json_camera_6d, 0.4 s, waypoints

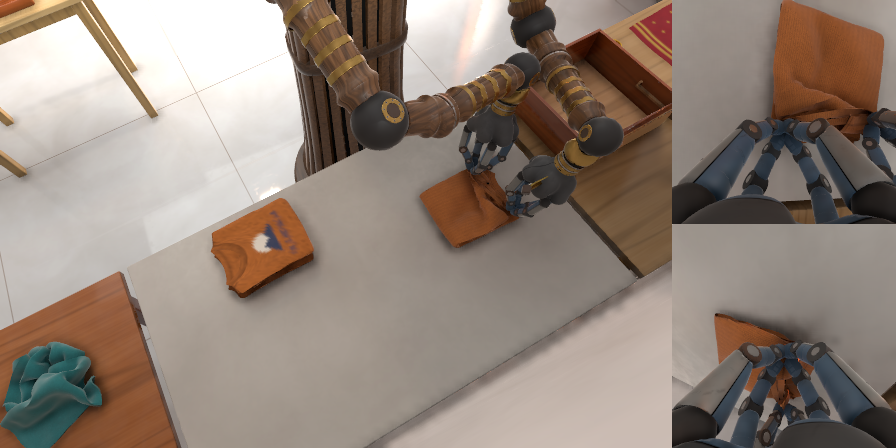R 382 -162 1200, -15 66 73, 98 21 0, 4, tips 0 -8 178, 9 1 178, -2 15 176, -16 2 177. L 471 -45 1137, -28 48 83, -94 -32 -13, 0, tips 0 10 179, 9 -2 178, -3 -9 178, -14 -1 172. Base. Camera 1855, -7 -42 -90
{"right": {"position": [0.382, -0.162, 1.200], "rotation": [0.157, -0.718, 0.678, 0.977, 0.214, 0.000], "gripper": 0.004, "thumb": [0.000, -0.008, 0.178], "index": [0.009, 0.001, 0.178], "middle": [-0.002, 0.015, 0.176], "ring": [-0.016, 0.002, 0.177]}, "left": {"position": [0.471, -0.045, 1.137], "rotation": [-0.197, 0.817, -0.541, -0.940, -0.315, -0.133], "gripper": 0.000, "thumb": [0.000, 0.010, 0.179], "index": [0.009, -0.002, 0.178], "middle": [-0.003, -0.009, 0.178], "ring": [-0.014, -0.001, 0.172]}, "base": [0.000, 0.000, 0.000]}

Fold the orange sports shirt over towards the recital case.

{"right": {"position": [0.390, -0.168, 1.202], "rotation": [0.157, -0.718, 0.678, 0.977, 0.214, 0.000], "gripper": 0.000, "thumb": [0.000, 0.014, 0.163], "index": [-0.022, 0.000, 0.154], "middle": [0.000, -0.012, 0.157], "ring": [0.015, 0.000, 0.157]}, "left": {"position": [0.479, -0.051, 1.139], "rotation": [-0.196, 0.821, -0.536, -0.943, -0.309, -0.127], "gripper": 0.000, "thumb": [0.000, -0.015, 0.162], "index": [-0.024, 0.000, 0.154], "middle": [0.000, 0.022, 0.155], "ring": [0.003, 0.000, 0.161]}, "base": [0.000, 0.000, 0.000]}
